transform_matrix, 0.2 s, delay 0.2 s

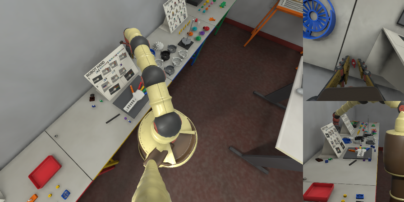R 753 -413 56, 9 4 -100, -44 90 -1, 27. Camera 19 140 974, 26 -31 -92, -77 -64 0
matrix: -0.894 -0.438 0.091 0.753 -0.436 0.899 0.038 -0.413 -0.098 -0.006 -0.995 0.056; gripper: 0.027

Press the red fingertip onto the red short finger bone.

matrix: -0.870 -0.485 0.087 0.758 -0.483 0.874 0.044 -0.411 -0.097 -0.003 -0.995 0.049
